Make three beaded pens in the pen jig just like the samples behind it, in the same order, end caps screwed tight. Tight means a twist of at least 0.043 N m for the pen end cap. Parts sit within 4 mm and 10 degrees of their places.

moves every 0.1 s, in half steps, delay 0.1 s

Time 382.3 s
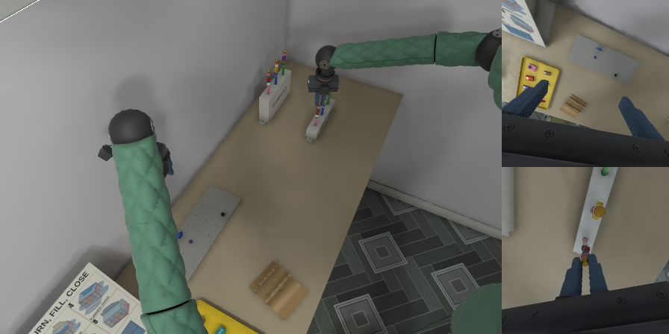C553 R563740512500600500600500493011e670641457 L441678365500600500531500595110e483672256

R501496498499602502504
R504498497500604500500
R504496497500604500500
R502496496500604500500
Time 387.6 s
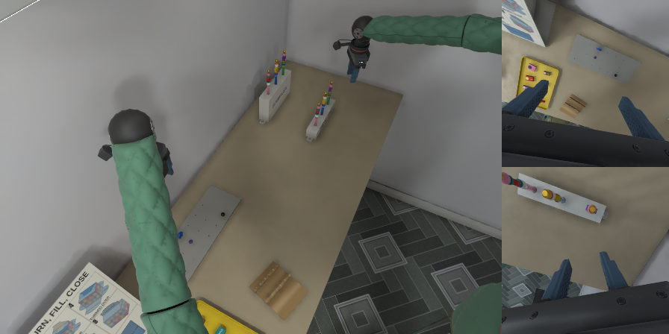C553 R598729542499600499492500600044e683632454 L440678366500600500531500595110e483672256

R558490569
R546492554
R531496535
R515496515
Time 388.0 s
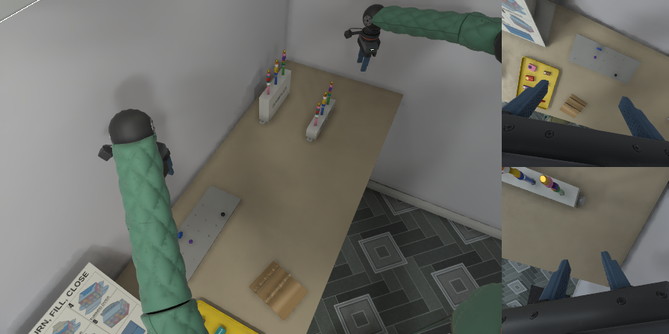C553 R610727558500600499492501600048e678635455 L441678366500600500531500595110e483672256

R506494501502500501505
hold
hold
R501496498500500500497
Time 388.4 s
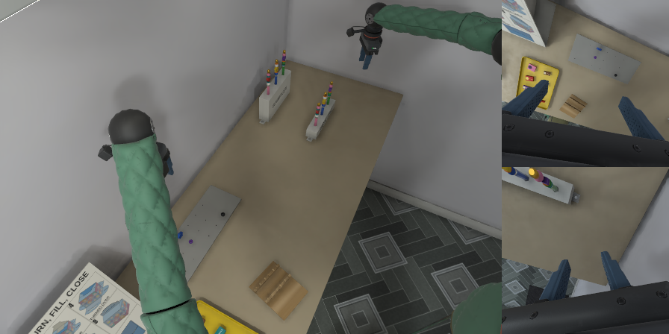C553 R612727560500600499491500600053e678636455 L440678365500600500531500595110e483672255

hold
hold
hold
hold
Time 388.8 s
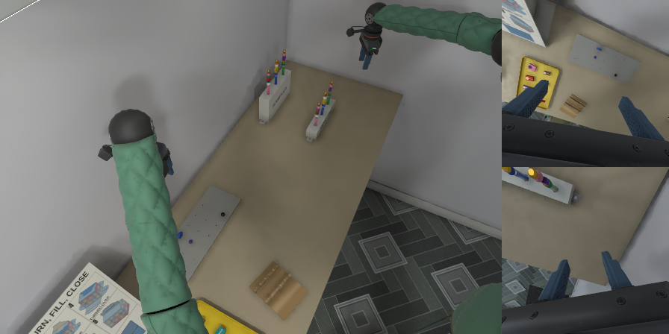C553 R612728560500600499491501600050e677636455 L441678366500600500531500595110e483672256

hold
hold
hold
hold
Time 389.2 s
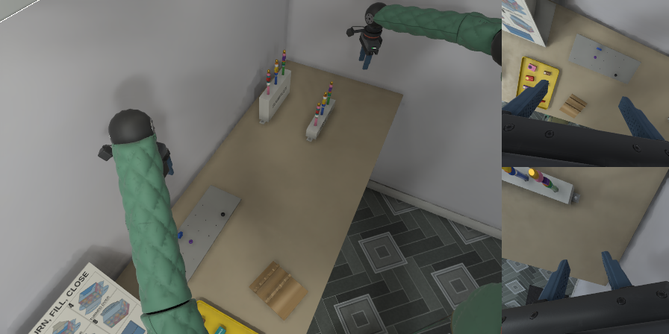C553 R612727560500600499491501600050e677636455 L441678365500600500531500595110e483672255

hold
hold
hold
hold
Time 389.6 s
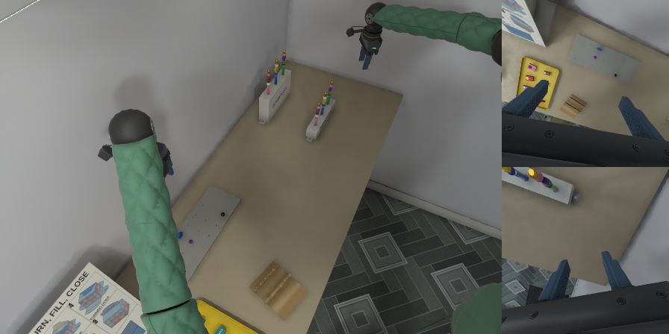C553 R612727560500600499491501600050e677636455 L441678366500600500531500595110e483672256

done
